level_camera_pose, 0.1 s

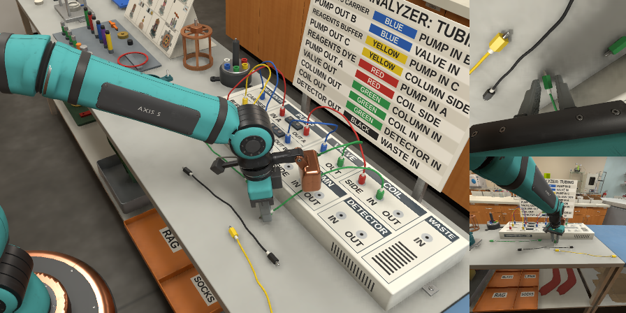R 72 744 685, 19 98 0, -1 0 100, 26. Camera 769, 0 65 76, 100 0 0
R518686421519598500499500600026

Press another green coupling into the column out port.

R518686421518598500499500600000
